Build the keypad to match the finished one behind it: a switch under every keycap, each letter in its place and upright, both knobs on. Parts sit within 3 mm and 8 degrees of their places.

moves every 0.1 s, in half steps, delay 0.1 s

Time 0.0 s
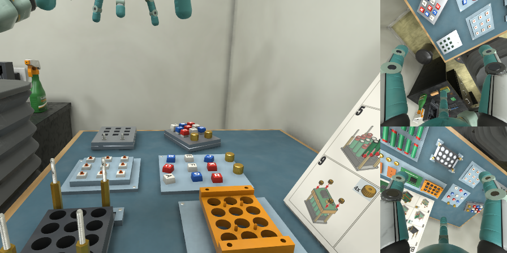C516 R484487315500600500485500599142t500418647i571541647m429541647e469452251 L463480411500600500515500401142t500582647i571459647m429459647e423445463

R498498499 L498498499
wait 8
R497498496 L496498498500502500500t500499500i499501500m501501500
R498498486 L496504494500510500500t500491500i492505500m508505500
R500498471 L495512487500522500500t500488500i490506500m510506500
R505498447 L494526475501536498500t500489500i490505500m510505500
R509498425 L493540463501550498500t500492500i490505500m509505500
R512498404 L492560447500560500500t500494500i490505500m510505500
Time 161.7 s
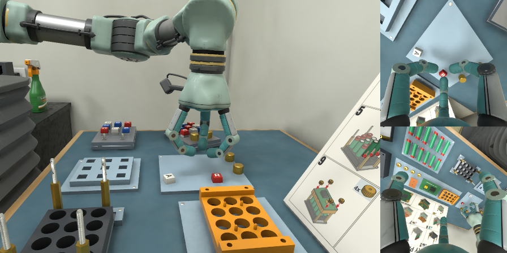C516 R489487284500600500485500599142t500418647i571541647m429541647e454452229 L511544358499600500506500600025t500520632i518490633m482490632e466493411

L521536483499470497500
L507528494
L502518501501494498500
hold
L497504501
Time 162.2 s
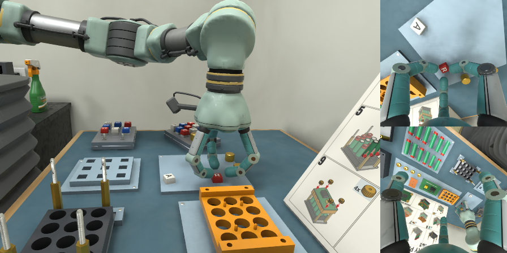C516 R489487284500600500485500599142t500418647i571541647m429541647e454452229 L517551353500600500484500599025t500520632i518490633m482490632e466495403

hold
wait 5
L496496503
hold
hold
hold
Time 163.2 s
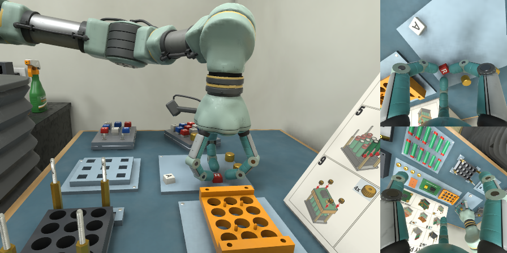C516 R489487284500600500485500599142t500418647i571541647m429541647e454452229 L517552353500600500483500599025t500520632i518490633m482490632e466496402

L498500504t500496501i496502500m503501501
L500504504t500495501i495502500m504502501
L500504504500502500500t500495500i495502500m504502500
L499502502t500495500i495503500m505503500
Lt500496500i500501500m501500500
Lt500501500i498501499m502500499
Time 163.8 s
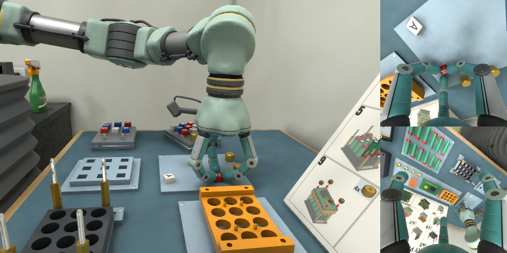C516 R489487284500600500485500599142t500418647i571541647m429541647e454452229 L517552353500600500484500599015t500515633i514492633m485492633e466496402

Lt500499497i495502496m505502496
L497498501t500498497i494503496m506503496
L496490503
L496480503i493503496
L493464506498506499500
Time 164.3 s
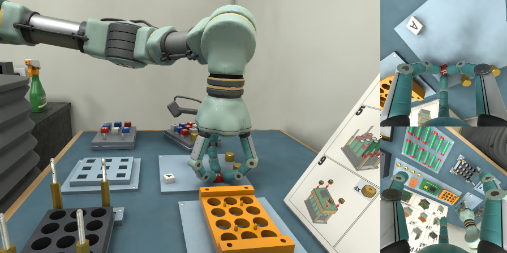C516 R489487284500600500485500599142t500418647i571541647m429541647e454452229 L517552353500600500484500599015t500515632i514493633m486492633e466496402

L486452511498516499500
L467446528500528500500
L446450548500540500500
L422462571500550500500
L400476590500560500500
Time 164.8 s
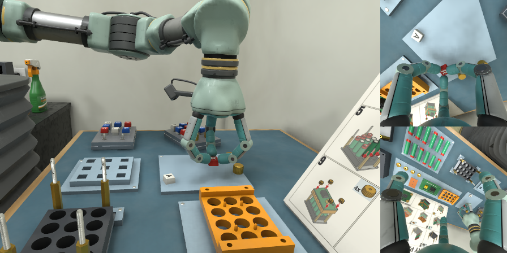C516 R489487284500600500485500599142t500418647i571541647m429541647e454452229 L513544356500600500496500600015t500515632i514493633m486492633e466491409

L384486604500568500500
L373492610500574500500
L368496615501578503500
L366498616501580503500
L367500618501582503500
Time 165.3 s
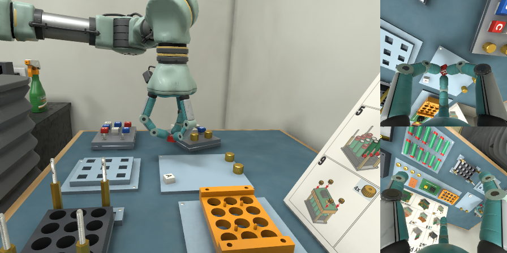C516 R489487284500600500485500599142t500418647i571541647m429541647e454452229 L492541376501600500540500591015t500515632i514493633m486492633e457489437

L370502616501582503500
L380502609499580502500
L390502596499578502500i493502496m507503496
L406502582499572502500
L423502565502566501500
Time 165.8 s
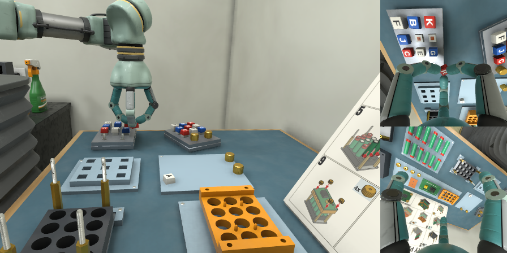C516 R488486284500600500485500599142t500418647i571541647m429541647e454452228 L468542398501600500582500557015t500515632i513493633m486492633e439486462

L442504548502558501500t500498499i494502496m506503496
L460506534502550501500t500499500i495501497m505502497
L475506521500536500500
L486506511499524502500
L493504506
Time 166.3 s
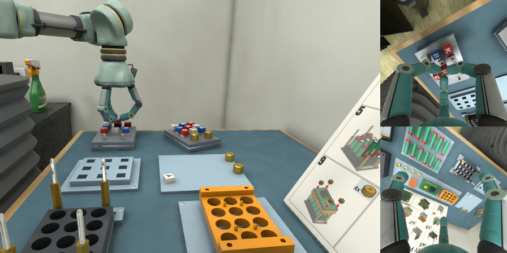C516 R488486284500600500485500599142t500418647i571541647m429541647e454452229 L456543407500600500598500521015t500515632i513493633m485492633e428484471

hold
hold
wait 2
L498498499501500498500
L498500499501502498500
L498506499501506498500
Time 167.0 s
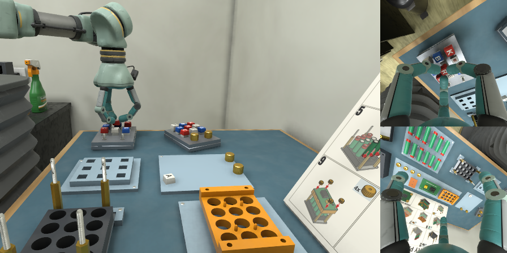C516 R489487284500600500485500599142t500418647i571541647m429541647e454452229 L456544408500600500599500516015t500515633i513493633m485492633e427484472

L499510502500506500500
L499510502
L499510502
L498508499
L498506499
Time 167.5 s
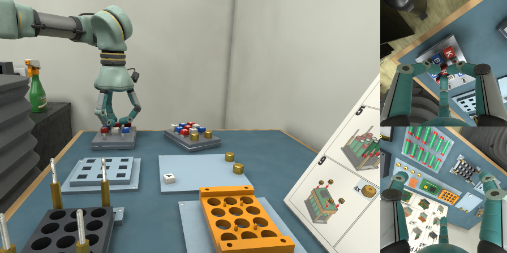C516 R489486284500600500485500599142t500418647i571541647m429541647e454452229 L456546408500600500599500513015t500515633i513493633m485492633e427485472

hold
hold
L498498499t500498498i494501497m506502496
Lt500497498i494502497m506503496
Li493502496m507503495
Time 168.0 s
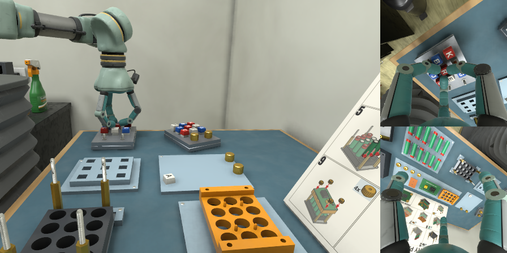C516 R488486284500600500485500599142t500418647i571541647m429541647e454452229 L456546408500600500599500513015t500515632i513493633m486492633e427486472

Lt500498499i494501497m506503496
Li495501498m505502497
hold
hold
L498500499i495501497
hold
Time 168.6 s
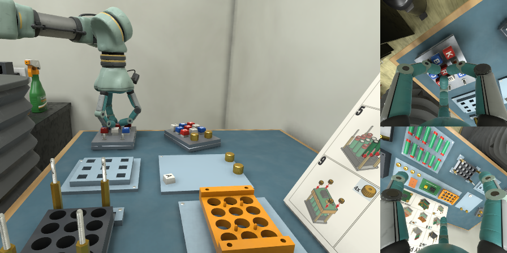C516 R489487284500600500485500599142t500418647i571541647m429541647e454452229 L456546408500600500599500513015t500515632i513493633m486492633e427486472

hold
L498502499
L498504499i494501497m506503496
Lt500497499i493502497m507503496
Lt500497498
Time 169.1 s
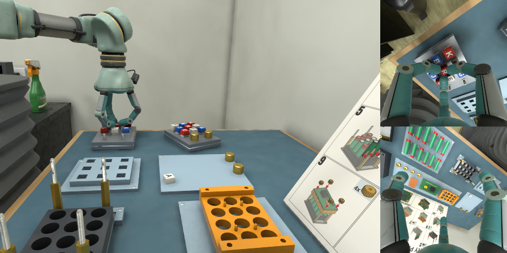C516 R488486284500600500485500599142t500418647i571541647m429541647e454452229 L456547408500600500599500513015t500515632i513493632m486493632e427486472

hold
hold
L498502499t500498499i496501498m503502498
L498498499t500500501i499500500m501500500
L499492497t500502500i501499500m499499500
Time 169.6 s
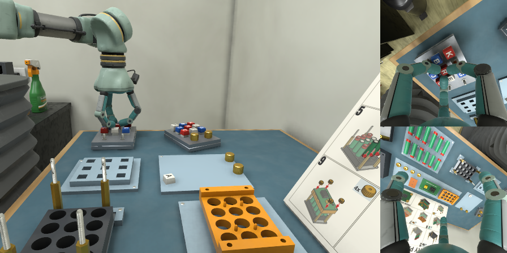C516 R488486284500600500485500599142t500418647i571541647m429541647e454452229 L456547408500600500599500513015t500515632i513493632m486493632e427486472

L502484496t500503500i503498500m497498500
L510480483500496500500t500505500i504498500m496498500
L521478466500494500500
L537482440500490500500t500502500i502499500
L554486419500488500500i501499500m500499500
